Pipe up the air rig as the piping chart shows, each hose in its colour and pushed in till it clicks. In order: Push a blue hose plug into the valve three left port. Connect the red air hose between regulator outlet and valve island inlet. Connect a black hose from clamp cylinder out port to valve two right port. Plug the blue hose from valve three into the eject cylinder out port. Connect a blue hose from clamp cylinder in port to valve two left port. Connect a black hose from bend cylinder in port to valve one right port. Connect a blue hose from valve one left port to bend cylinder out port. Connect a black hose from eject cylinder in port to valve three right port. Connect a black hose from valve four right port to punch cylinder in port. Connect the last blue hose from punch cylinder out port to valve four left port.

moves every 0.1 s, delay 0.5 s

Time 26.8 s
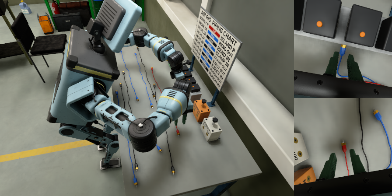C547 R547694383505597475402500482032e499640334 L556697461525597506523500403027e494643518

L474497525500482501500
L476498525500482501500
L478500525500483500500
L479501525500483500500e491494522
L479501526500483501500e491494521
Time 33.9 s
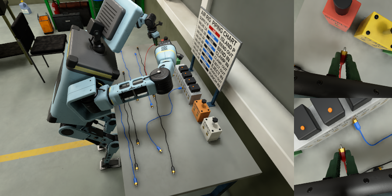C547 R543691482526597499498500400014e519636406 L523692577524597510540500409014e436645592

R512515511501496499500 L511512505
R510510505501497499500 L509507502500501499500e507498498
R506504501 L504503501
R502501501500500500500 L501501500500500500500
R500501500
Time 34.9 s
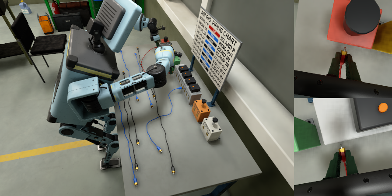C547 R547705502526596506521500402014e516646424 L528705588525597506522500402014e438649592

R503501499 L503500501
hold
hold
hold
L501501500
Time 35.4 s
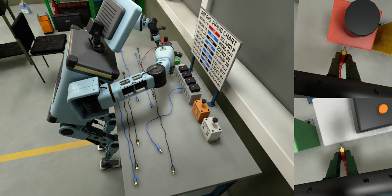C547 R548705502526596506521500402014e516646424 L529705588525597506522500402014e438649592

R501499500
R502499501 L502501500
R503499501 L503500500
R503500501 L504500500
R504499501 L505500500
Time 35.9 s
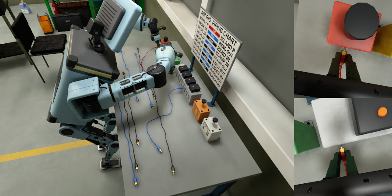C547 R548705501526596506521500402014e516646424 L530705589525597506522500402014e439649592

R505499501 L506500500
R506500501 L507500500
R507500502 L507500500
R508500502 L508500501
R508500502 L510500502
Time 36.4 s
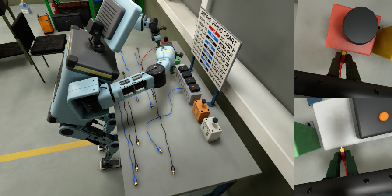C547 R549705502525597505521500402014e515647425 L531706589525597506522500402014e440649591

R509500501 L511501502
R509500501 L510501502
R509500501 L510501502
R509500501 L510501503
L511501503
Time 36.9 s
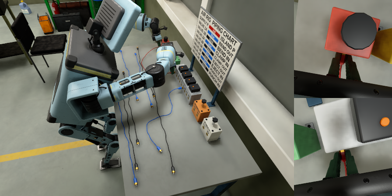C547 R550705502524597505521500402014e515647426 L532706589524597506522500402014e443649590

hold
hold
R507500501 L510501502
R506501500 L508500502
R504500500 L505500501
R502500499 L503500500
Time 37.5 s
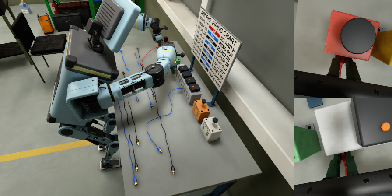C547 R551705502524597505522500402014e515648426 L532706589523597505522500402014e444649590

R500500499 L501500500
R498500498 L498500499
R497500498 L497500499
R496500497 L496500499
L495500499
hold
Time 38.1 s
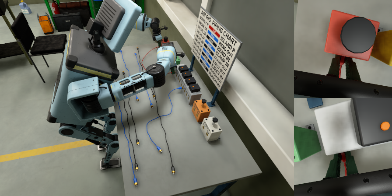C547 R551705502525597506522500402014e515647425 L532706589524597506522500402014e442649591

hold
hold
R497500498 L497500499
R498500499 L498500499
R500500499 L500500500
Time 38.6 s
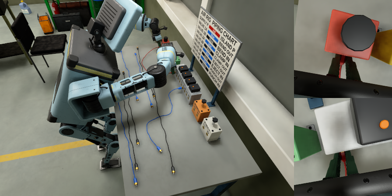C547 R551705502527596507522501402014e516647424 L532706589526596506522500402014e440650591

R502500500 L502500500
R504500500 L504500500
R506500500 L506500501
R507500501 L507500501
R508500501 L507500501
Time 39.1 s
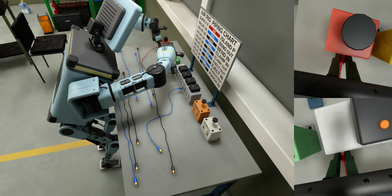C547 R551705502526596506521500402014e515647425 L532706589526596506522500402014e441650591

L507500501
hold
R506500500 L505500501
R504500500 L503500500
R503500499 L501500500
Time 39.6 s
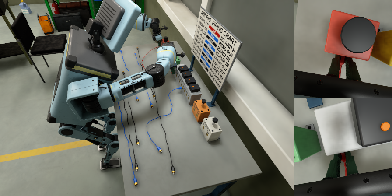C547 R551705502524597505522500402014e515648426 L532706589524597506522500402014e443650590

R501500499 L500500499
L500500499
R501500498
hold
hold
R501500499499500500515 L500500499500500500514
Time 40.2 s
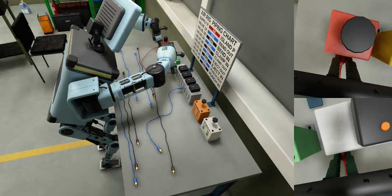C547 R551705502525597506522500402014e515647425 L532706589525597506522500402014e442650591

R501500499499500500508 L499500499500500500508
hold
L500500501
R498496499 L499495501
R495488499 L496487499
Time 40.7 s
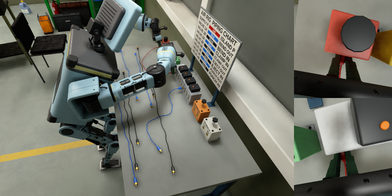C547 R551705502526597506522500402014e515647425 L532706589525597506522500402014e442650591

R493481498 L494480498
R491480498 L492479498
R494486499e501494498 L494485498e495492501
R497494500e499494499 Le498495500
R500499500 L500499500
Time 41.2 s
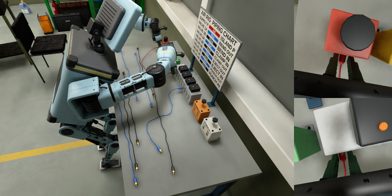C547 R551704502526597505522500402022e515646425 L532704589525597506522500402022e440649591

hold
hold
R500500494500500500505
R500500487500500500503
R501499479
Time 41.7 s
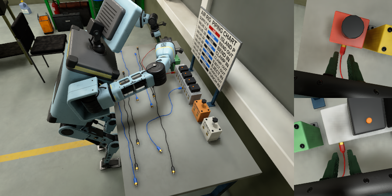C547 R548697501526597505522500402022e515641423 L529697588525597506522500402022e438647592

R502499473
R504500468
R506500466500500500504
R509500465
R510500465500500501503
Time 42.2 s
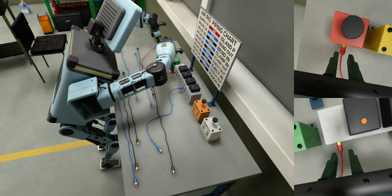C547 R548696496526596505522500402025e517641418 L529697588525597506522500402022e438647592

R511500466
R511500466
R513504468
R514509472
R512515482e500505486
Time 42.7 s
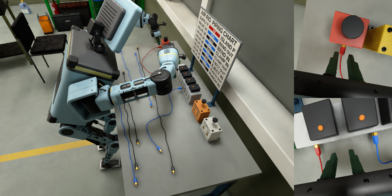C547 R551696479526596506522500402030e521640399 L529697588525597506522500402022e438647592

R508518493 Le500499500
R504516499
R502511501
R500509499
R500502500
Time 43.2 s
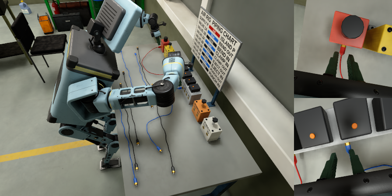C547 R558699462525597506522500402030e522642385 L529697588525597506522500402022e438647592

hold
hold
R500500500500500500470
hold
hold
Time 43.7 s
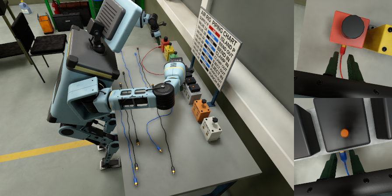C547 R560705461525597506522500402030e522644385 L529697588525597506522500402022e438646592

hold
hold
R501499501
R502499501
R504500501
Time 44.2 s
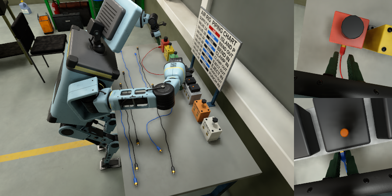C547 R560706461525597506522500402014e522644385 L529697588525597506522500402022e438646592

R506500502
R507500502
R507500502
R507500502
R508500502
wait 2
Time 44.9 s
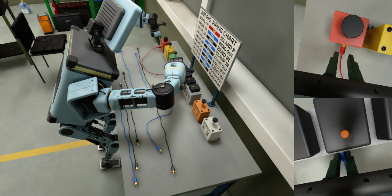C547 R560706462524597505522500402014e522644387 L529696588525597506522500402022e438646592

hold
hold
hold
R505499502
R502499501
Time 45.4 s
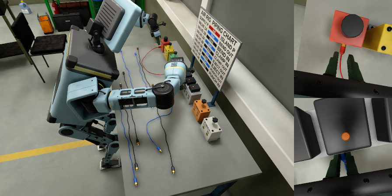C547 R560706462524597505522499402014e522644387 L529696588526596506522501402022e438646592

R500499500501500498500
R497499500
hold
hold
hold
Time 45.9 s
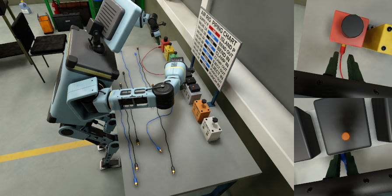C547 R560706462524597505521500402014e522644386 L529697588525597506522500402022e438646592

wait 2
R497498500500500500514
R497498500500500500508
hold
R499500499
hold
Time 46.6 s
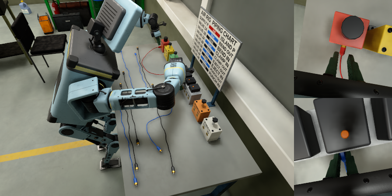C547 R560706462526596506521500402014e522644385 L529697588525597506522500402022e438646592

hold
hold
R498493501 L498499494500498500500
R495486500 L496499487500496500500
R491480494500502500500 L494497480500494500500
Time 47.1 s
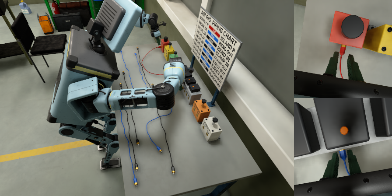C547 R559705461526596506521500402022e522643385 L529697588525597506522500402022e438646592

R487479486500504501500 L492497474500491500500
R485484473500508501500 L491497468500489500500
R484491462500513500500 L490498465500488500500
R485495457500515500500 L490498463500488500500e505493497
R485497456500516500504 L491497463500488500504
R487498456500516500500 L492497464499487501500
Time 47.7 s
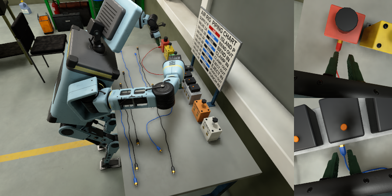C547 R556699460526596505519500402022e521639382 L527696581525597508529500404022e438646592

R489498457500516501500e487496467 L494498464499487500500
R491500457499517501500 L495500463500487500500
R493500456499517500500 L496500462500487500500
R494502454500516500500 L496501463499487501500
R495500454500516500504 L497499463499487500500
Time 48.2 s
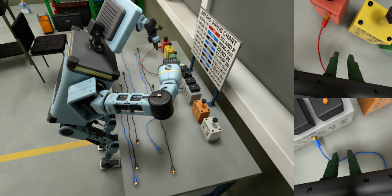C547 R548694438527596499494501400026e516637362 L522694562523596514550501414026e442643590

R495500455500517501500 L496501463500487500500
R496499456500517501500 L495502463500487500505e525493481
R496500456499516500500e477504473 L496502463500487500500e525492479
R495501455499516500500e476504474 L497502464500487500503e526494477
R495501455500517500500 L499501464500487500500e526495475
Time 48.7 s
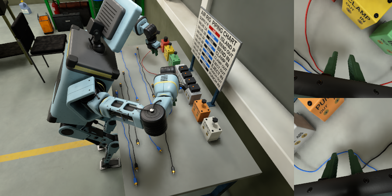C547 R543694411525596490461501408026e506639343 L519694539518597519572500431026e454639583

R496502454500517500500 L500502463499487500500e525495473
R496502455500517500500 L499504462500486500500
R495501456500517500505 L499502462500486500500
R495502456499517500500 L499503462499487500500
R496504455499517501500 L499504463499487500505
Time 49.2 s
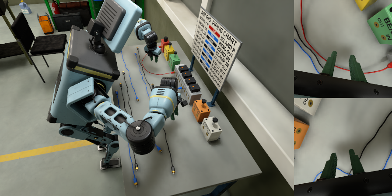C547 R540694387520597483433501425030e493642328 L517695519513596523587500451030e468636571

R497504455500517501497 L499504463500486500500
R496504456500517500500 L500504463500486500500e517499466
R495505456499517500500 L501504463500487500497e515499466
R496506457499516500500 L502504464500487500500e514501465
R496506463500514500500 L502505469500489500500
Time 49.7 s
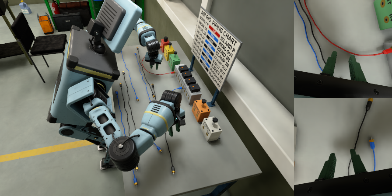C547 R538696362513597478413500451035e479649317 L517697498506597525597500475032e481635554

R497505470500512500500 L501506475500491500500
R497504479500509500500 L500504481499493500500
R498502487499505500500 L500502487499495499500
R499501494499502499500 L500501494
R500500498
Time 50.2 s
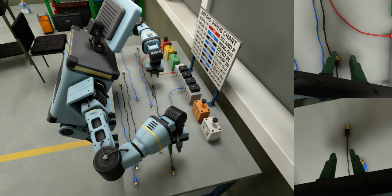C547 R536698340506597475403500477032e468654312 L517699480500596527600500498032e489636535

R500500500500500500500
hold
R500501500 L500501500500500500497
R500505498500501500500 L498504503
R500511497500502500500 L495509505500500500496
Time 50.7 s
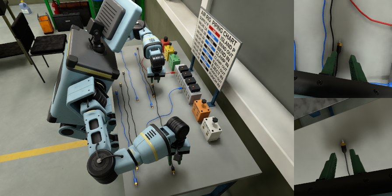C547 R535700332503597474401500489032e465655311 L517700472498597526600500508032e491637530

R500515497500502500500 L493514506
R500518497500502500500 L494518505
R500520498 L496520504
R500520499 L499521502
R500516499 L502518501
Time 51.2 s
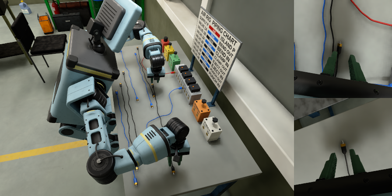C547 R535702331503597474400500490032e464655311 L516702474498597526600500508025e491638531

R500511500 L503512500500500500503
R500506500 L502506500
hold
R500501500 L501503500500500500500
R500500500500500500468 L501503500500500500475
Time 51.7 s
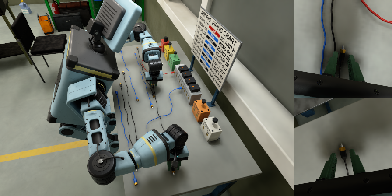C547 R535713330502597474400500492032e464656311 L515713475498597526600500508025e491644533

R500500500
hold
hold
hold
hold
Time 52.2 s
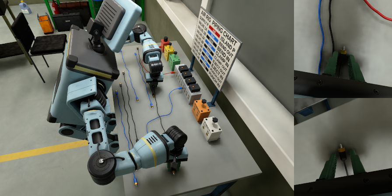C547 R534714330502597474400500492024e464656311 L515713475497597526600501508015e492645532

hold
hold
hold
hold
hold
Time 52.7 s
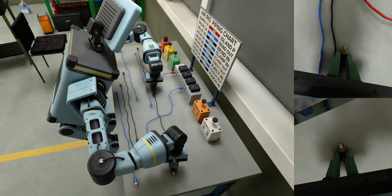C547 R534714330502597474400500492014e464656311 L515714475497597526600501508014e492645532

hold
R500492501500498500500 L502496499500501499500e500493498
R500483502500496500500 L503489498500502499500
R501473504500493500500 L502479498500504500500
R502466508500490500500 L502471500500507500500
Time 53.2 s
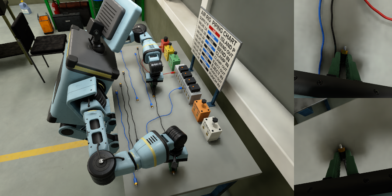C547 R534714330502597474400500492014e464656311 L515714475497597526600501508014e492645532

R503464519500487500500 L503467505500510500500
R503466529500484500500 L504466512500512500500
R505471537500484501500 L503469520500513500500
R507474542500486501500e524484510 L502473527500513500500e493492513
R507479544500487500500e525481512 L502477532501512500500e485486527
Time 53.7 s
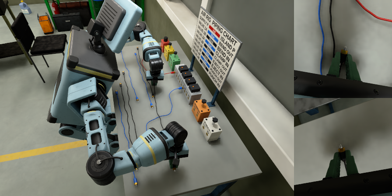C547 R535703332505597475402501481014e464656310 L516705475500597526600500501014e491639532

R506482545500487500500e525482513 L502480534500511500500e483486530
R504485547500487500500e527484516 L501482534500511500500e483492530
R505488548500487500500e527483518 L502484534500512501500e483495529
R505490548500487500500e527484520 L503487535500512501500
R505492549501487500500e526484522 L504488535500512500500
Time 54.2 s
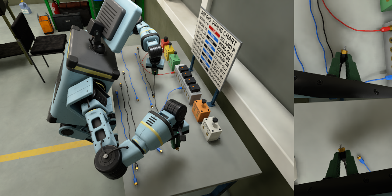C547 R538687352512596477411500455014e475649315 L518689486506596526597500477014e485631544

R505495548501486500500 L504492536500513500500
R505496546500485500500 L504493536500514500500
R504496546500485500500 L504495536501514500500e478502526
R503496548501485500500 L504497537501514500500
R503496549501485500500 L504497537500514500500
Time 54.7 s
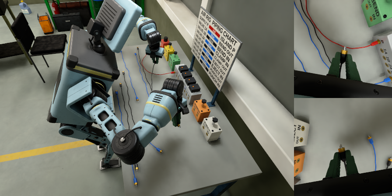C547 R540681379517596480425500434014e490640326 L519681506511597523590500456014e475629560

R504496549500486500500 L504497537500514500500
R504496549500486500500e520489536 L504497537500514500500
R504497550500485500500e518490536 L503498536500514500500
R504497549500485500500e517493537 L503498534500514500500
R504497549501485500500e515495537 L503498533500514500500
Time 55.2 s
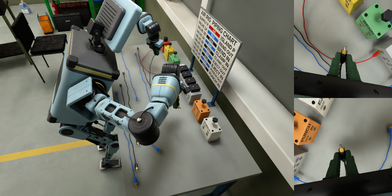C547 R543678405522597486447500415014e503633341 L521678526517597519575500433014e463632574

R504498549501484500500e513496537 L503500532501514500500
R504499548500483499500 L503503530501514500500
R504504545500483499500 L503512526500514500500
R504512542501482500500 L503523523500514500500
R505523539501483500500 L505530519500512499500
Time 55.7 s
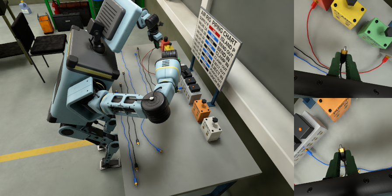C547 R545676432525597492472500404014e513629362 L523677545521597514554500416014e451637584

R506533535500484500500 L506533516500510499500
R507540530500486500500 L508535514500508500500
R508542525501489500500 L509535512500506500500e500510501
R509537516501494499500 L510529508
R510530509500498499500 L511522504
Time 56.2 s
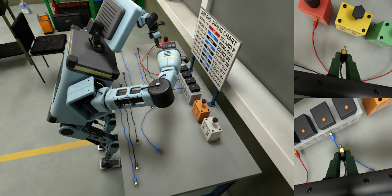C547 R547682457526597501505500400014e519632380 L525686559525597508531500405014e443643589

R510521504 L510516502500500500500
R509513502 L509510501
R505506500 L505504500
L501501500
R500500499
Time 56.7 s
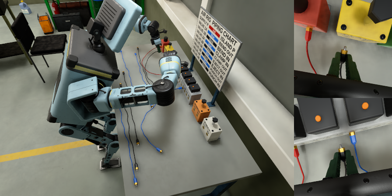C547 R552702469526597505521500402014e522643390 L530703565525597506522500402014e444649589

R500500500
hold
R501500499 L501500501
L502499501
R502500498 L503500501
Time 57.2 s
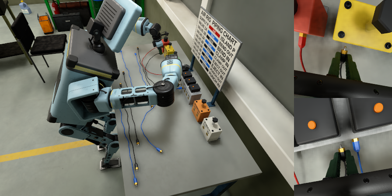C547 R554705469526596505521500402014e522645391 L533705565525597506522500402014e446650589

R503500498 L503500502
R503500499 L504500502
R503500500 L504499501
R504500500 L504500501
R504499500 L505500502
R505499500 L505499502
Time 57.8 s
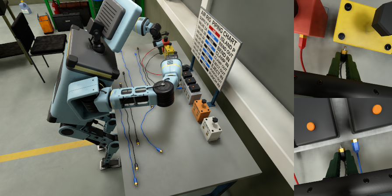C547 R555705468526597505521500402014e523645391 L534705566525597506522500402014e447650588

R507499500 L506499502
R509500501 L507499503
R510499500 L507499503
R509499499 L508499503
R510499500 L509499504
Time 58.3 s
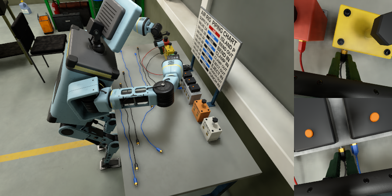C547 R556705468525597505522500402014e522646391 L535705566525597506521500402014e449651587

R511499500 L509499504
R510499500 L509499503
hold
R509499500
hold
